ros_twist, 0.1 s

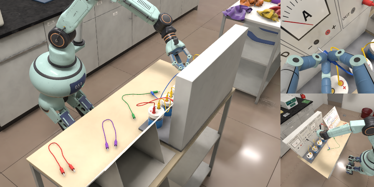R 680 17 252, 69 -42 -59, -71 -27 -65, 5, tips 0 -9 143, 10 3 144, -11 3 145. Base. Camera 1028 -1092 984, -37 70 -61, 88 48 2

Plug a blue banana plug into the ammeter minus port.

twist: {linear: {x: 0.107, y: -0.016, z: -0.111}, angular: {x: -0.04, y: 0.00, z: -0.09}}
gripper: {position: 0.000}
thumb: {thumb_x: 0.000, thumb_y: 0.000, thumb_z: 0.000}
index: {index_x: 0.000, index_y: 0.000, index_z: 0.000}
middle: {middle_x: 0.000, middle_y: 0.000, middle_z: 0.000}
cmd_vel: {linear: {x: 0.000, y: 0.000}, angular: {z: 0.00}}
